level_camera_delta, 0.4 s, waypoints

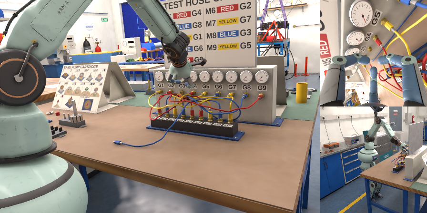R 85 188 1102, 13 65 75, -44 71 -55, 22, tips 0 -18 133, 17 10 133, -16 9 132. Base. Camera 1179, -2 25 97, 100 9 0

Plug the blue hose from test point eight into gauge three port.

R428459449489460489499t500500500i499500500m499500500 B500500500
